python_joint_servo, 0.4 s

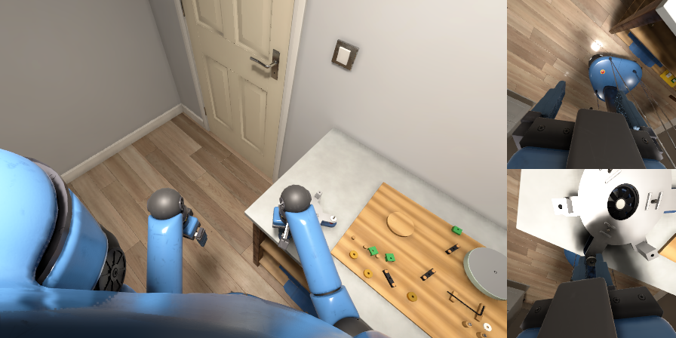R joints -36 5 103 0 -108 24, 391 6 65, 0 0 -100, 20 -98 0, 18. L joints 21 -23 137 0 -114 -21, 264 287 110, 0 0 -100, 0 -100 0, 94. Torso joints 783. Base. Camera 98 22 836, 53 17 -83, 31 -95 0
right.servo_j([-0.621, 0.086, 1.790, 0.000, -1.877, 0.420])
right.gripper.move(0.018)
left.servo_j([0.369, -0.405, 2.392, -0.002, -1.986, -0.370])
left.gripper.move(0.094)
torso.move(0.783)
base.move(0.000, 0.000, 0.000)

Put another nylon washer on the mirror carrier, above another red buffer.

right.servo_j([-0.620, 0.079, 1.750, 0.000, -1.829, 0.420])
right.gripper.move(0.000)
